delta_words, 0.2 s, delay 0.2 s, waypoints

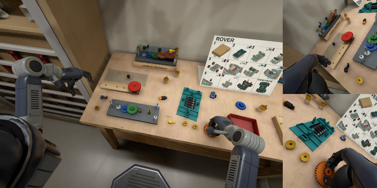R 360 660 238, 0 100 0, 21 0 98, 20, tips 15 30 124, 24 65 125, 6 65 124, -10 43 56, -21 42 50. L -293 522 406, 0 100 0, -60 0 -80, 90, tips 15 6 124, 24 -99 125, 7 -99 125, -10 -40 66, -21 -39 59. Base. Head 12 55. Camera 685, 0 82 57, 100 0 0

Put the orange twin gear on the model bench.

R down 1 near 1 tipaway 0 close 14t502517495i498490497m500492497r500500500l501499501 L left 1 tipaway 0 open 1t500500500i501499500m500500500r500500500l500499499 B500500500 E500500
